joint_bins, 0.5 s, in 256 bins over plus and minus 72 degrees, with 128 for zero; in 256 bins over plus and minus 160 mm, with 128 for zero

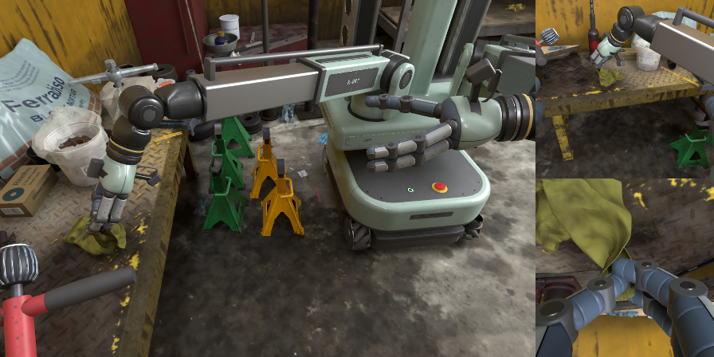R joints 57 102 268 0 -63 -87, 503 -860 561, 34 -52 -78, 86 51 4, 0, tips 0 -5 146, 12 -1 146, -12 5 148. L joints -29 106 243 76 -81 19, 540 -370 760, -27 -95 -18, -96 28 0, 126, tips 0 75 145, 12 -74 147, -12 -74 147. Torso joints 106. Camera 916 -546 1024, -73 3 -68, 8 100 -4

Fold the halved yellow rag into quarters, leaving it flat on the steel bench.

122 121 129 128 134 124 0 128 128 128 128 128 128 128 128 128 128 128 128 128 128 128 255 128 128 128 128 128 128 128 128 128 128
